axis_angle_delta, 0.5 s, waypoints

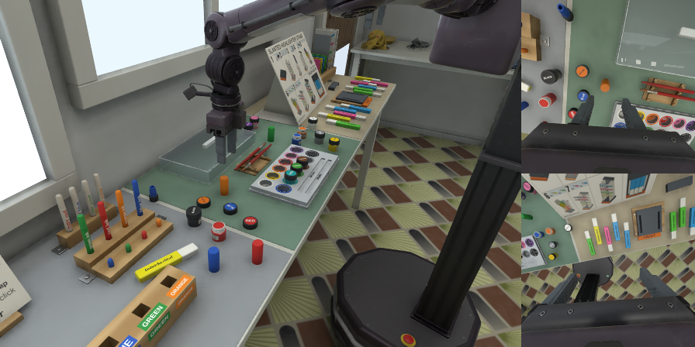R 405 -178 358, 0 0 -100, 11 -99 0, 110. L 422 528 118, 0 0 -100, 33 -94 0, 49. Base. Camera -118 1073 529, 53 -67 -52, -77 -64 4

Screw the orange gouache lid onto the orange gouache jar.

right position: 0.0 -0.1 -0.1; rotation: 0.35 0.60 -0.72 0.6
left position: 0.4 7.9 -4.8; rotation: 0.00 0.00 1.00 23.5
base: 0.0 0.1 0.0
